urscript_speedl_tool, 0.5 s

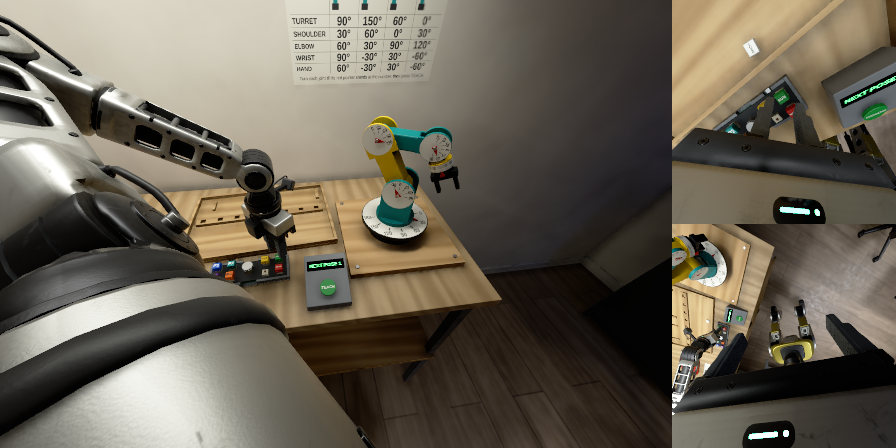R 284 -53 144, 0 100 0, 71 0 -71, 110. L -142 410 353, 0 100 0, 79 0 -62, 28. Base. Head 45 43. Camera 483, 0 68 73, 100 0 0

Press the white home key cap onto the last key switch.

speedl(in_tool([0.000, 0.000, 0.000, 0.00, 0.00, 0.00]), a=5) # right
rq_move(0) # right
speedl(in_tool([0.035, -0.039, 0.000, -0.01, 0.00, 1.64]), a=5) # left
rq_move(190) # left
set_base([0.000, 0.000, 0.000])
set_head([0.00, 0.00])
